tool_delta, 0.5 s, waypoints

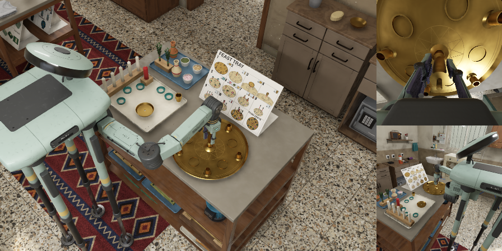R 118 1495 1133, 0 100 0, 52 0 -86, 34. Base. Camera 2377, 0 78 63, 100 -1 0

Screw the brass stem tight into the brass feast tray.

R500500500500500501480 B500500500
